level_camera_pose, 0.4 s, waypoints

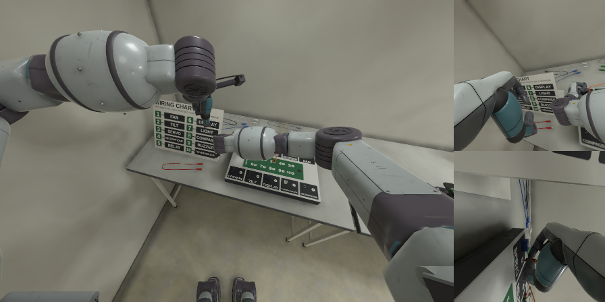R 134 677 620, 81 58 9, -7 -6 100, 0, tips 25 44 133, 27 69 136, 9 56 79. L -83 352 431, 0 100 0, 34 0 -94, 9, tips 24 -37 133, 26 -80 135, 8 -54 93. Base. Head 0 51. Camera 740, 0 78 63, 100 0 0
R533669405581558509493494600000t500500500i500500500m500500500 L479588358500600500534500406009t500500500i500500500m500500500 B500500500 E500500

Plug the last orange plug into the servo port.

R534671405581558509493494600000t503518491i504483490 L479588358500600500534500406010 E500499
